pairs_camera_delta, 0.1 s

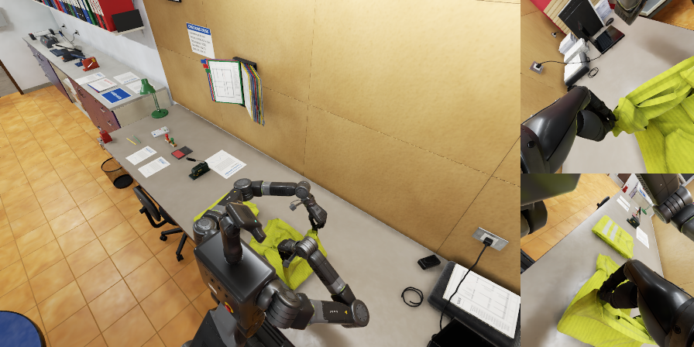R 117 399 1269, 5 73 68, -68 -47 57, 0, tips 15 41 125, 22 52 126, 6 53 126, -13 47 122, -27 49 109. L 283 276 1374, 5 74 67, -73 -43 53, 0, tips 15 -39 123, 22 -49 125, 4 -47 125, -12 -47 121, -28 -49 109. Base. Camera 1359, -6 -73 -68

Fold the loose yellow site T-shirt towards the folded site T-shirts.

R: position x=+0 y=+0 z=+0 rotation rx=+0.1 ry=+0.0 rz=+0.1 thumb thumb_x=+6 thumb_y=+42 thumb_z=-24 index index_x=-3 index_y=-25 index_z=-12 middle middle_x=-1 middle_y=-12 middle_z=-6 ring ring_x=+0 ring_y=+1 ring_z=+0 little little_x=+0 little_y=+1 little_z=+0 | L: position x=+0 y=+0 z=+0 rotation rx=+0.1 ry=+0.0 rz=+0.0 thumb thumb_x=+5 thumb_y=-34 thumb_z=-19 index index_x=-4 index_y=+23 index_z=-12 middle middle_x=+2 middle_y=+11 middle_z=-6 ring ring_x=+0 ring_y=+0 ring_z=+0 little little_x=+0 little_y=-1 little_z=+0 | base forward=+0 left=+52 turn_left=+0.0
